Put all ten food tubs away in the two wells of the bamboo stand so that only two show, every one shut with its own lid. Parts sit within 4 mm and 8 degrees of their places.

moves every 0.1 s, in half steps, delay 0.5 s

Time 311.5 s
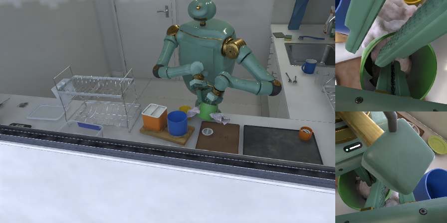C535 R539703561510563423419460457020e476686641 L545716561464593504565522573003e636685563

R501502496
hold
hold
hold
hold
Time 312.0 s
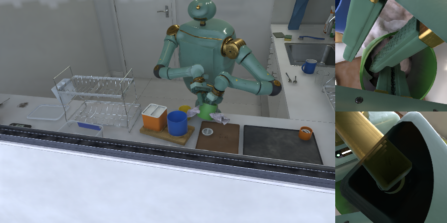C535 R540705558510563423419460457020e478686640 L545716561464593504565522573003e636685563

hold
R501498502
hold
hold
hold
hold
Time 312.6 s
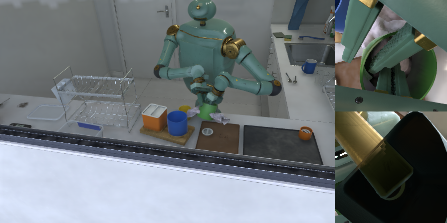C535 R540706557510563423419460457020e478686640 L545716561464593504565522573003e636685563

hold
hold
hold
hold
R500498500500500500480
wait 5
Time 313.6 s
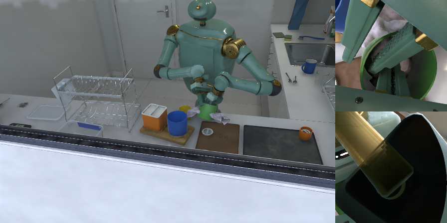C535 R540705557510563423419460457020e478686640 L545716561464593504565522573003e636685563

hold
R501500502500502500500
hold
R500498500
hold
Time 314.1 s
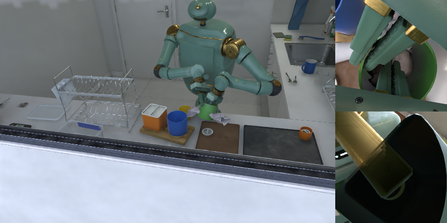C535 R540705557510563423419460457005e478686640 L545716561463593504565522573003e636685563

hold
hold
hold
hold
hold
hold
